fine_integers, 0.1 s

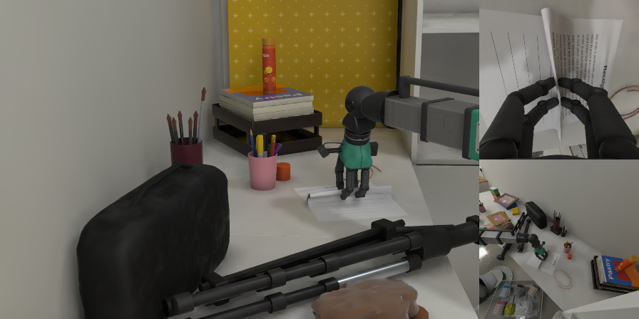R 497 -580 24, 9 -27 -96, 29 -91 29, 0, tips 19 -10 145, 18 6 144, -18 8 144, -18 -8 144. Camera 540 1089 592, 13 -95 -28, -99 -12 -3
49732,-58022,2361,28188,4341,629,0,1872,-1014,14502,1842,552,14394,-1842,753,14450,-1842,-814,14428

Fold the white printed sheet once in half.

49665,-57835,3728,26659,4096,944,0,1871,-839,14427,1842,292,14353,-1842,411,14337,-1842,-494,14362
